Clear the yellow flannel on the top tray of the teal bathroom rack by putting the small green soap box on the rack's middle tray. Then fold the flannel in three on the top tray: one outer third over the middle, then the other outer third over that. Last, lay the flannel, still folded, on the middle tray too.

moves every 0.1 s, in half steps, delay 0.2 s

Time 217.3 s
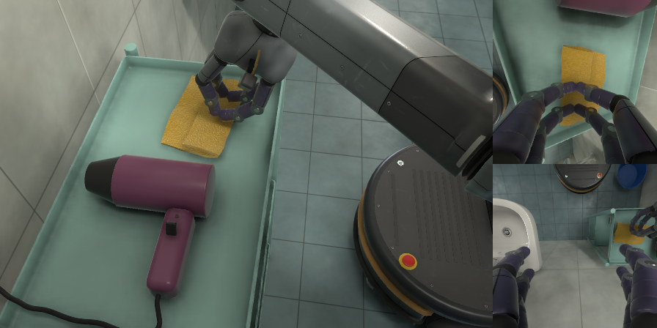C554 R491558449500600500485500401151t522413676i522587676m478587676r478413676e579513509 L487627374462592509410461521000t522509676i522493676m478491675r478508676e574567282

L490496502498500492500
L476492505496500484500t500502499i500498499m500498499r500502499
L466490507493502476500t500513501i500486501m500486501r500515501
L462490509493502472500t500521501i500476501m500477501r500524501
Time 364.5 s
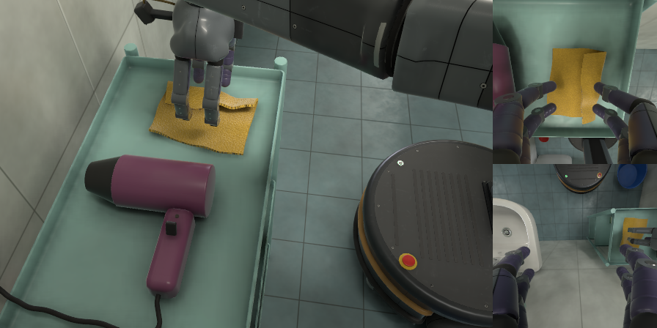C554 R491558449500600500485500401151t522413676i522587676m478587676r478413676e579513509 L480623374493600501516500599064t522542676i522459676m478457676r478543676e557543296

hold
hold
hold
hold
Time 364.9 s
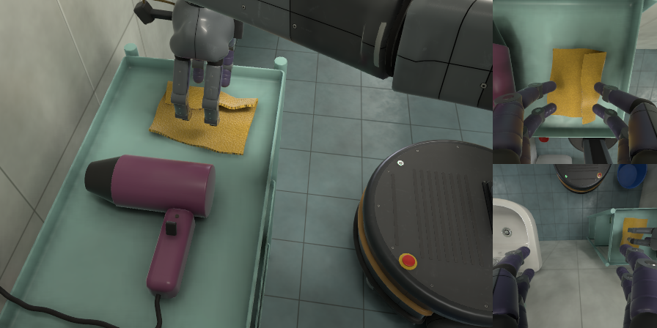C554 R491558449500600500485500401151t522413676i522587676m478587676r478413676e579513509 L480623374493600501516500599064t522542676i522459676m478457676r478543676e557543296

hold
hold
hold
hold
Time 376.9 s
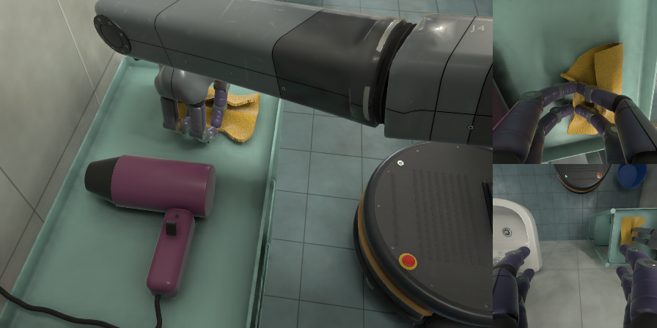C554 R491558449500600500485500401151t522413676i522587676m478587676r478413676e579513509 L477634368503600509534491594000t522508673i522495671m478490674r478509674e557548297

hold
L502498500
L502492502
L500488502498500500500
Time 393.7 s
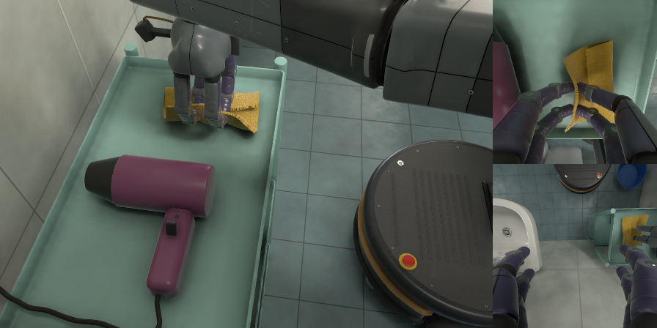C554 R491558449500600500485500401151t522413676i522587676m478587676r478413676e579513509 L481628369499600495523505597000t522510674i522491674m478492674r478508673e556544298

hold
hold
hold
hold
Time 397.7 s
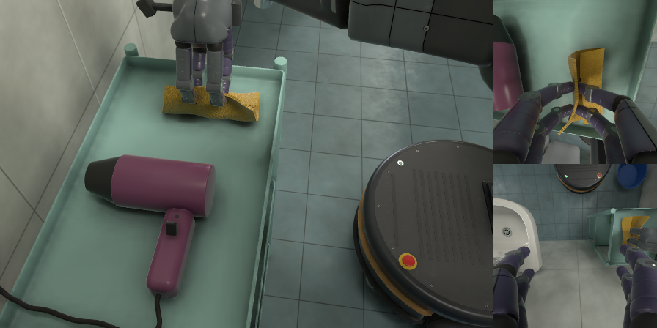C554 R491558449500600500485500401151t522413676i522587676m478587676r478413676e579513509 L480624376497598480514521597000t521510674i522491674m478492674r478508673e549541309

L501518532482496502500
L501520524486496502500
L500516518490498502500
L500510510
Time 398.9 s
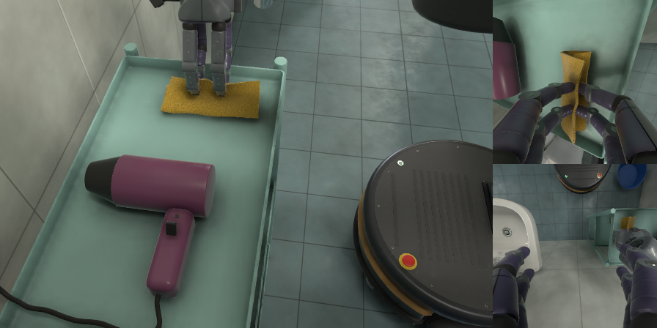C554 R491558449500600500485500401151t522413676i522587676m478587676r478413676e579513509 L480629385497591460508541591000t522510674i522491674m478492674r478508673e543541329

Lt500480490
L500500500
hold
hold
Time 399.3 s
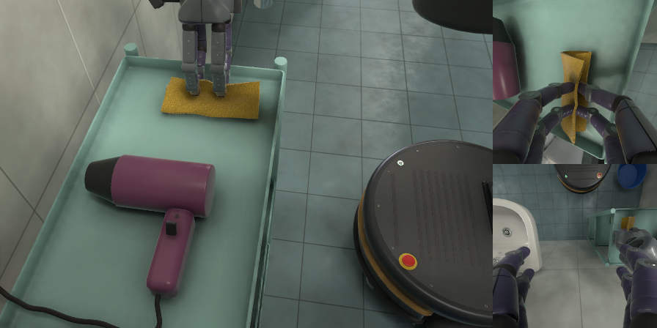C554 R491558449500600500485500401151t522413676i522587676m478587676r478413676e579513509 L480629385497591460508540591000t522510674i522491674m478492674r478508673e543541329

Lt500484493i500522489m500523489r500479490
L500498502t500496498i500507497m500506497r500494498
L500498502502500500500t500505501i500494501m500494501r500506502
L500498504504500500500t500506501i500492502m500492501r500508502
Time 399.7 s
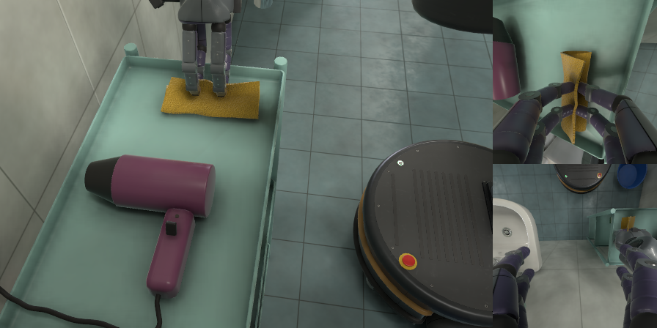C554 R491558449500600500485500401151t522413676i522587676m478587676r478413676e579513509 L480629385497591460508540591000t522510674i522491674m478492674r478508673e543541329

L500498504508500500500t500510501i500488502m500489501r500512502
L502498504512500500500t500505501i500493502m500493501r500508502
L502496502514500500500t500506501i500493501m500493501r500507501
L500496504514498500500t500503500
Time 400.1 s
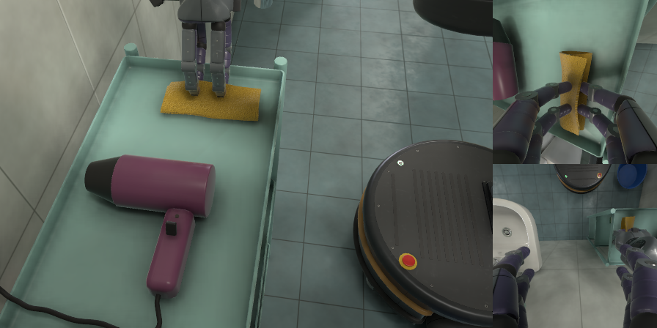C554 R491558449500600500485500401151t522413676i522587676m478587676r478413676e579513509 L480629386497593463508538592013t522517676i522484675m478484675r478516675e543542328

L500498504514500498500i500497500
L500498504514500498500m500499500
L500496504514500500500
L502494504514500500500t500503500i500497500m500497500r500503500
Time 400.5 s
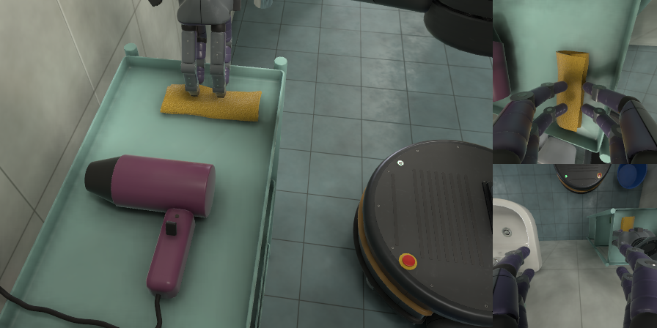C554 R491558449500600500485500401151t522413676i522587676m478587676r478413676e579513509 L480628387497596472508528596025t522522676i522478676m478478676r478522676e545542323

L502490504516500498500
L502480504518500498500
L504472496518500502500t500503500i500497500m500497500r500503500
L508470486518500506500m500497500r500503500
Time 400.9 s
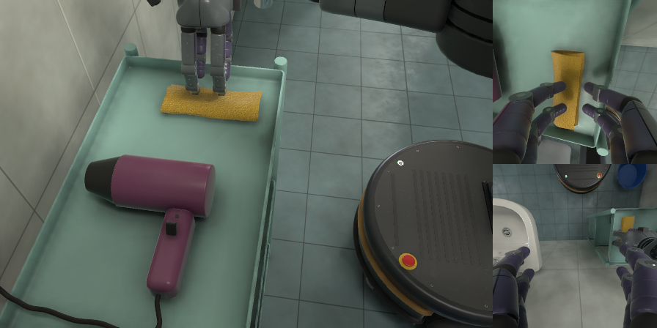C554 R491558449500600500485500401151t522413676i522587676m478587676r478413676e579513509 L481627388499599483508517598030t522525676i522476676m478476676r478524676e546543318

L512472478518500510500t500504500i500496500m500496500r500505500
L515478472516500512500r500503500
L513484476510500512500t500505500i500495500m500495500r500505500
L510492484504500508500
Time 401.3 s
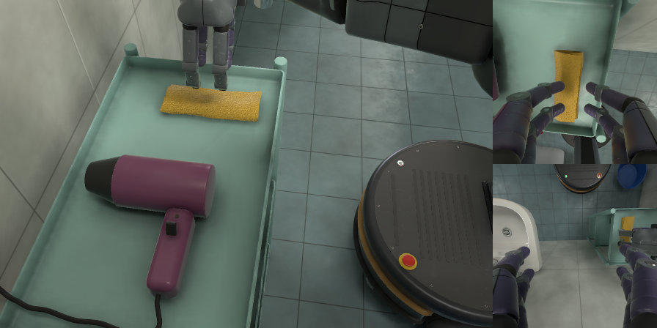C554 R491558449500600500485500401151t522413676i522587676m478587676r478413676e579513509 L482621386494600496508504600036t522528676i522473676m478472676r478528676e551542306

L504498494500500504500
hold
hold
hold
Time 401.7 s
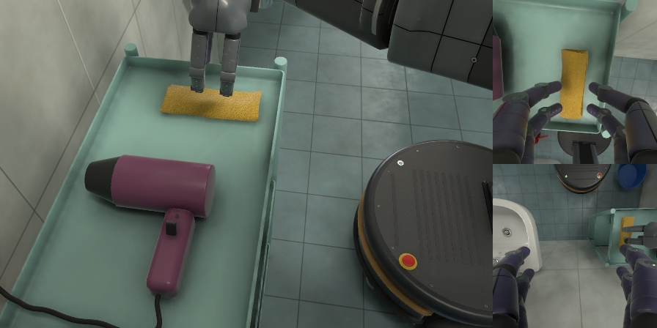C554 R491558449500600500485500401151t522413676i522587676m478587676r478413676e579513509 L484619383488599501508500600045t522533676i522468676m478468676r478532676e556542298

hold
hold
hold
hold
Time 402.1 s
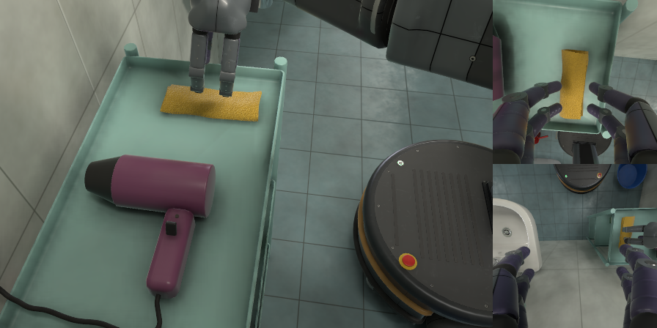C554 R491558449500600500485500401151t522413676i522587676m478587676r478413676e579513509 L484619383488599501508500600046t522533676i522468676m478467676r478533676e556542298

hold
hold
hold
hold
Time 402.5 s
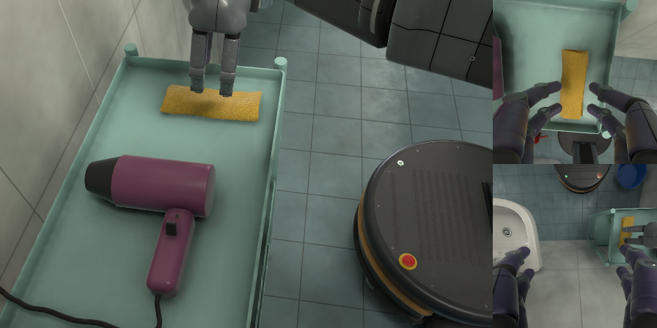C554 R491558449500600500485500401151t522413676i522587676m478587676r478413676e579513509 L484619383488599501508500600046t522533676i522468676m478467676r478533676e556542298

hold
hold
hold
hold
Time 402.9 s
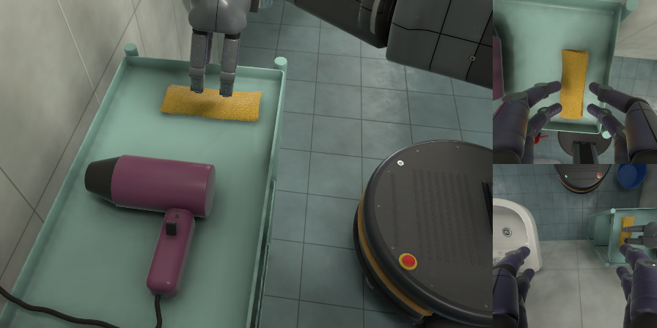C554 R491558449500600500485500401151t522413676i522587676m478587676r478413676e579513509 L484619383488599501508500600046t522533676i522468676m478467676r478533676e556542298

hold
hold
hold
hold
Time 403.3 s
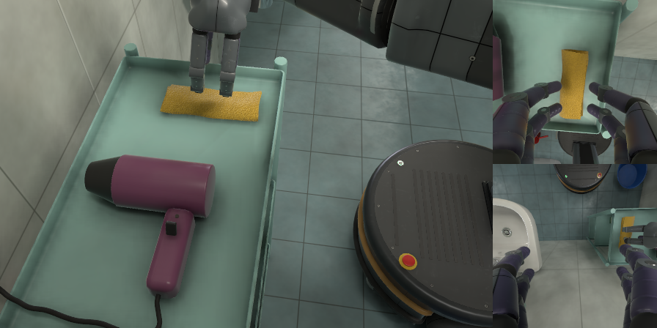C554 R491558449500600500485500401151t522413676i522587676m478587676r478413676e579513509 L484619383488599501508500600046t522533676i522468676m478467676r478533676e556542298

hold
hold
hold
hold
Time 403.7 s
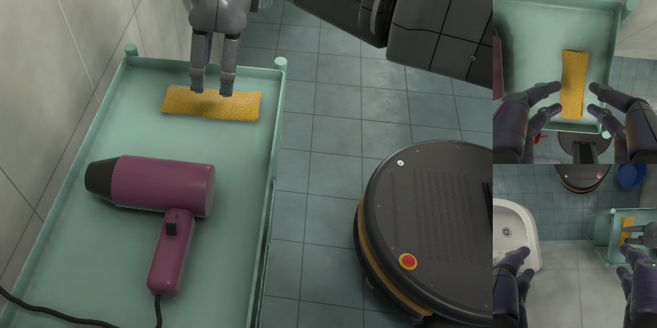C554 R491558449500600500485500401151t522413676i522587676m478587676r478413676e579513509 L484619383488599501508500600046t522533676i522468676m478467676r478533676e556542298

hold
hold
hold
hold
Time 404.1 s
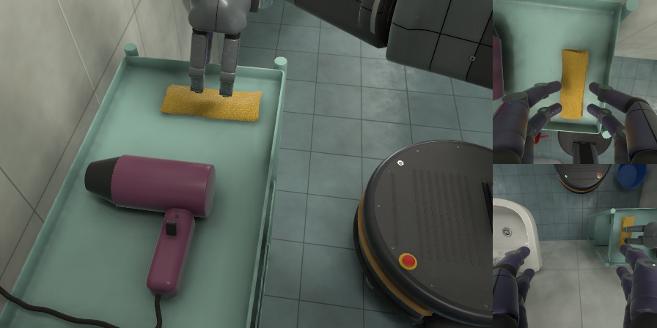C554 R491558449500600500485500401151t522413676i522587676m478587676r478413676e579513509 L484619383488599501508500600046t522533676i522468676m478467676r478533676e556542298

hold
hold
hold
hold
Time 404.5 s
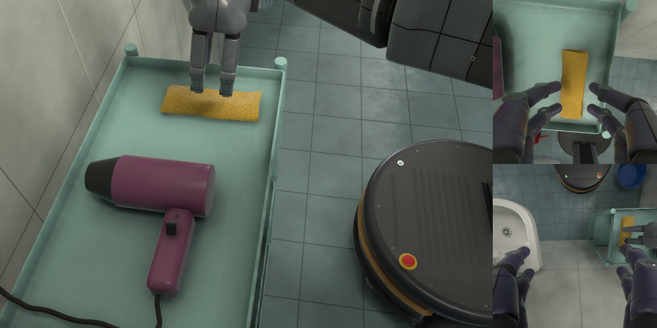C554 R491558449500600500485500401151t522413676i522587676m478587676r478413676e579513509 L484619383488599501508500600046t522533676i522468676m478467676r478533676e556542298

hold
L498502498504502514500t500499500i500501499m500501499r500499499
L496504498509502528500i500502499
L496504498511500534500t500496499i500506498m500506498r500494498
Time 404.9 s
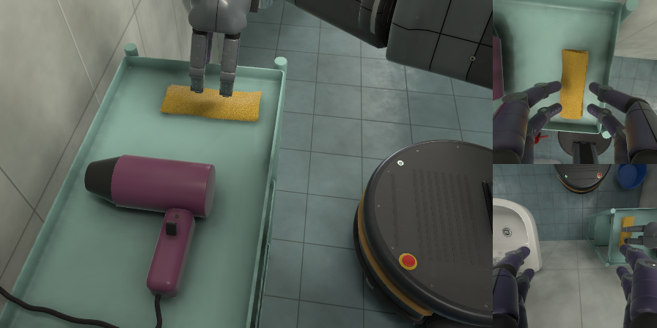C554 R491558449500600500485500401151t522413676i522587676m478587676r478413676e579513509 L484619383488599501508500600046t522533676i522468676m478467676r478533676e556542298

L496504500511500534500t500497500i500502500m500503500r500497500
L496506500511502534500t500496499i500505499m500505499r500495499
L496506502511500534500t500498501i500501501m500501501r500499501
L496506500511500534500t500498500i500504500m500503500r500497500e529498469
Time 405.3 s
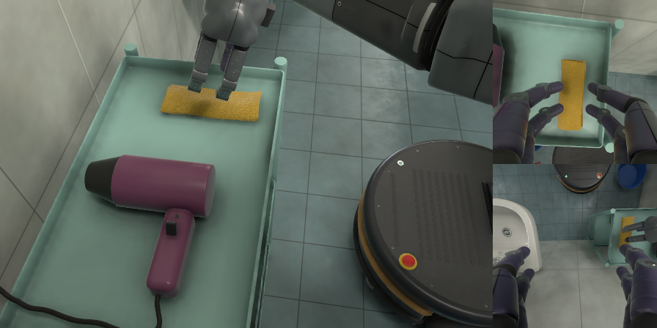C554 R491558449500600500485500401151t522413676i522587676m478587676r478413676e579513509 L482620383466594508509495599039t522530675i522472675m478471675r478529675e562543290

L496506500511500534500t500494498i500508498m500508498r500492498
L496508500511498534500t500498500i500501500m500501500r500499500
L496510500511498530500t500496499i500505499m500505499r500495499
L496516498510498520500t500502502i500496502m500496502r500504502
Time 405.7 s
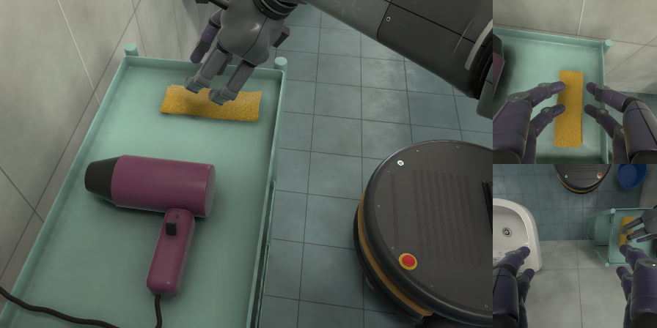C554 R491558449500600500485500401151t522413676i522587676m478587676r478413676e579513509 L480621383443581515511489599032t522526675i522475675m478475675r478525675e568543283

L498520498510500510500t500502501
L500520498506500504500
L500516498504500500500
L500516500i500499500
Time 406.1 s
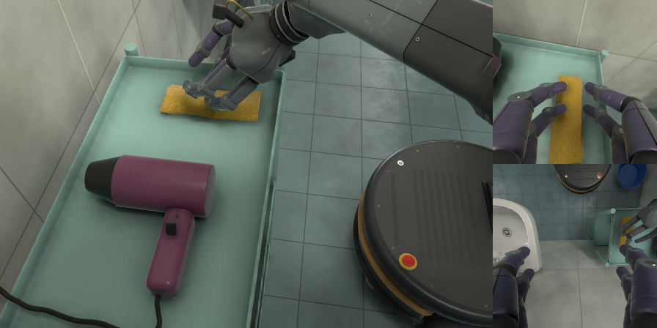C554 R491558449500600500485500401151t522413676i522587676m478587676r478413676e579513509 L479624383432570521512483598031t522525676i522476676m478475676r478525676e572546280

L500516500t500502500i500498500m500498500r500502500
L500510500496500502500i500498500
L500504498490500502500t500503500i500496500m500495500r500503500
L500504498486500500500i500497500
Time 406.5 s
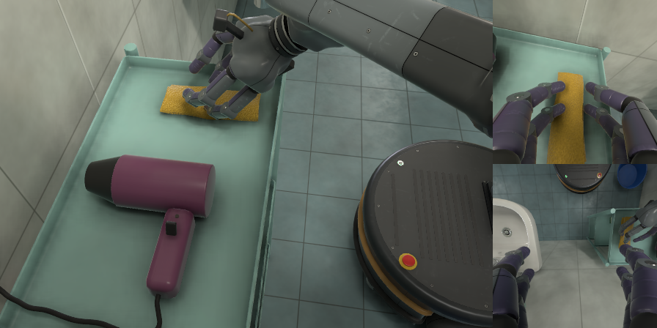C554 R491558449500600500485500401151t522413676i522587676m478587676r478413676e579513509 L478627383432570522512481597034t522527676i522474676m478474676r478527676e572548280

L500504498486500500500t500503500i500496500m500492501r500503500
L500504500486500502500m500493501
L500504500486500502500m500493501r500502500
L500504500488498502500
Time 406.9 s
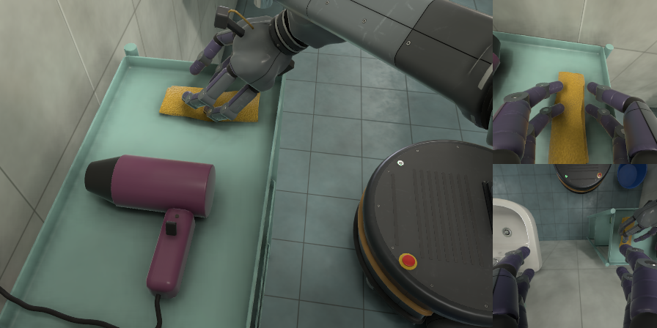C554 R491558449500600500485500401151t522413676i522587676m478587676r478413676e579513509 L478628383431570516513490599041t522530676i522470676m478471675r478530676e569547282

L500504500490498500500
hold
hold
hold
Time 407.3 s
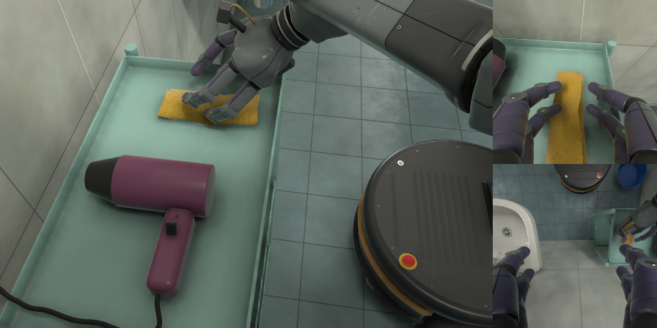C554 R491558449500600500485500401151t522413676i522587676m478587676r478413676e579513509 L478629382430571509512499599044t522531676i522468676m478467676r478531676e567547285

Lm500499501
hold
L500504500496500500500
L500506502492500502500m500500501
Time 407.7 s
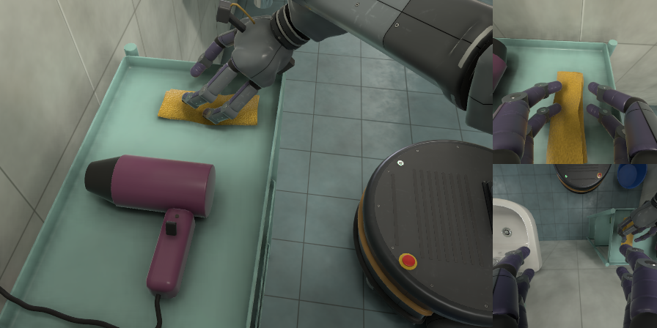C554 R491558449500600500485500401151t522413676i522587676m478587676r478413676e579513509 L478629382430571509512500599044t522531676i522468676m478466676r478532676e566547285

L500508502492500502500m500499500
L500508500492500500500t500499500i500502500m500501500r500498500
L498506498t500496499i500507498m500507498r500494498
L498506496498500500500t500492498i500511497m500511497r500489497
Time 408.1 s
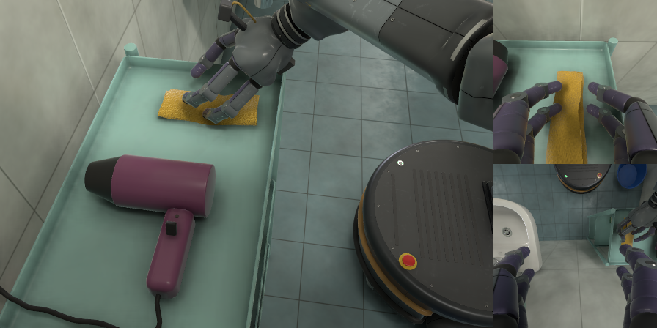C554 R491558449500600500485500401151t522413676i522587676m478587676r478413676e579513509 L478629382429570505512505599044t522531676i522468676m478467676r478532676e565547287

L500506492t500488496i500516495m500517495r500483495
L500504494498500500500t500492498i500511497m500513497r500488497
L500502496t500491498i500512497m500514497r500487497
L500502496t500506503i500493504m500494504r500507504
